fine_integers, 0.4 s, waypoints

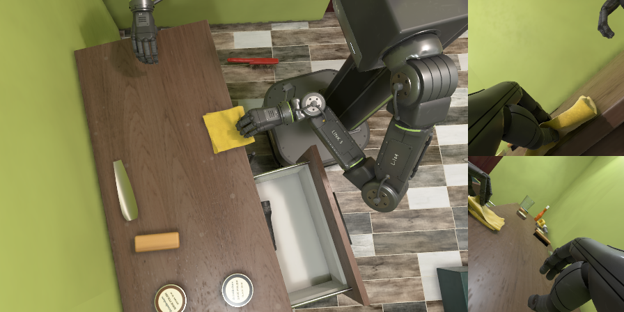R 607 -126 867, 8 48 -88, 15 86 48, 30, tips 13 18 105, 17 61 105, 4 60 105, -11 61 102, -23 63 92. L 426 122 827, 72 0 -69, -69 0 -72, 0, tips 12 -31 105, 15 -43 106, 5 -40 106, -11 -38 103, -24 -40 92. Camera 528 391 1719, -7 -21 -98, -96 27 1
60678,-12605,86693,2523,29881,7690,2983,1288,1809,10482,1732,6064,10524,360,6039,10522,-1086,6137,10215,-2326,6277,9205,42565,12165,82657,-17504,17460,-7410,0,1239,-3068,10531,1529,-4285,10555,460,-4040,10601,-1089,-3830,10259,-2365,-3998,9199

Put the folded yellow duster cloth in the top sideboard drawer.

60693,-12605,86690,2523,29884,7685,3010,1301,1784,10484,1725,6061,10524,372,6040,10532,-1083,6144,10212,-2261,6283,9195,44965,12436,84765,-18202,18644,-6444,0,1482,-4970,9790,1610,-3131,10100,434,-3395,10243,-1084,-3903,10252,-2276,-4072,9195
